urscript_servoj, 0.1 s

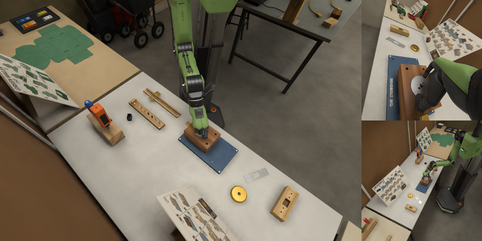R joints 3 -4 103 -68 -3, 507 -120 85, 1 4 -100, 100 5 2, 33, tips 15 14 112, 15 80 114, 6 45 63, -10 43 56. Torso joints 872. Base. Camera 901 -270 806, -54 8 -84, 13 99 1
servoj([0.0588, -0.0728, 1.7895, -1.1893, -0.0525])
rq_move(166)
set_thumb([0.015, 0.014, 0.112])
set_index([0.015, 0.080, 0.114])
set_middle([0.006, 0.045, 0.063])
set_ring([-0.010, 0.043, 0.056])
set_torso([0.872])
set_base([0.000, 0.000, 0.0000])

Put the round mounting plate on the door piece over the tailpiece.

servoj([0.0581, -0.0827, 1.7912, -1.1851, -0.1867])
rq_move(207)
set_thumb([0.015, 0.025, 0.110])
set_index([0.017, 0.068, 0.111])
set_middle([0.006, 0.046, 0.063])
set_base([0.000, 0.000, -0.0001])
